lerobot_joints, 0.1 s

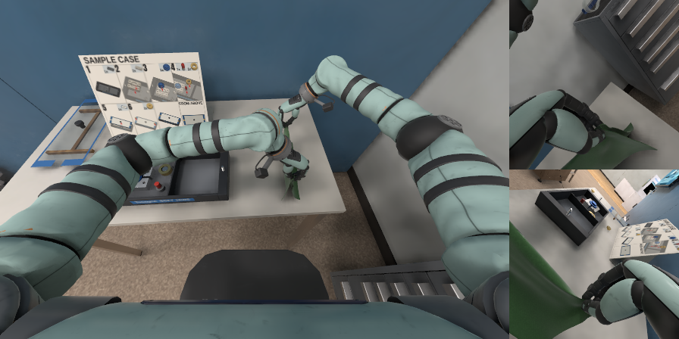R joints 75 38 -59 56 133 -84 -40, 592 -116 965, 0 0 -100, 3 100 0, 0, tips 13 36 103, 18 46 105, 3 44 104. L joints 71 23 -63 103 92 -74 18, 368 -112 965, 0 0 -100, 0 100 0, 0, tips 13 -38 102, 17 -49 105, 3 -47 104. Torso joints 280. Base. Head 0 52. Camera 114 -1 1395, 55 0 -84, 0 -100 0
{"right_j1.pos": 75.3, "right_j2.pos": 38.1, "right_j3.pos": -59.3, "right_j4.pos": 56.0, "right_j5.pos": 133.2, "right_j6.pos": -83.6, "right_j7.pos": -39.6, "right_grip.pos": 0, "right_thumb_x.pos": 13.2, "right_thumb_y.pos": 36.4, "right_thumb_z.pos": 102.6, "right_index_x.pos": 18.3, "right_index_y.pos": 45.7, "right_index_z.pos": 104.7, "right_middle_x.pos": 3.5, "right_middle_y.pos": 44.3, "right_middle_z.pos": 103.8, "left_j1.pos": 71.3, "left_j2.pos": 23.5, "left_j3.pos": -63.4, "left_j4.pos": 102.8, "left_j5.pos": 92.4, "left_j6.pos": -73.7, "left_j7.pos": 18.3, "left_grip.pos": 0, "left_thumb_x.pos": 12.6, "left_thumb_y.pos": -38.3, "left_thumb_z.pos": 102.0, "left_index_x.pos": 17.5, "left_index_y.pos": -49.4, "left_index_z.pos": 105.1, "left_middle_x.pos": 3.2, "left_middle_y.pos": -46.9, "left_middle_z.pos": 103.6, "t1.pos": 280.2, "forward.pos": 0.0, "left.pos": 0.0, "turn_left.pos": 0.0, "pan.pos": -0.1, "tilt.pos": 51.6}

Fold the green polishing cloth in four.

{"right_j1.pos": 75.1, "right_j2.pos": 36.3, "right_j3.pos": -59.5, "right_j4.pos": 55.5, "right_j5.pos": 131.8, "right_j6.pos": -82.1, "right_j7.pos": -39.6, "right_grip.pos": 0, "right_thumb_x.pos": 14.7, "right_thumb_y.pos": 50.3, "right_thumb_z.pos": 96.3, "right_index_x.pos": 16.9, "right_index_y.pos": 34.1, "right_index_z.pos": 99.6, "right_middle_x.pos": 4.0, "right_middle_y.pos": 41.4, "right_middle_z.pos": 102.6, "left_j1.pos": 69.6, "left_j2.pos": 25.3, "left_j3.pos": -63.6, "left_j4.pos": 104.4, "left_j5.pos": 91.9, "left_j6.pos": -73.2, "left_j7.pos": 17.3, "left_grip.pos": 0, "left_thumb_x.pos": 14.7, "left_thumb_y.pos": -50.1, "left_thumb_z.pos": 96.8, "left_index_x.pos": 17.4, "left_index_y.pos": -37.7, "left_index_z.pos": 100.7, "left_middle_x.pos": 3.6, "left_middle_y.pos": -44.4, "left_middle_z.pos": 102.8, "t1.pos": 280.2, "forward.pos": 0.0, "left.pos": -0.1, "turn_left.pos": 0.0, "pan.pos": -0.1, "tilt.pos": 51.6}
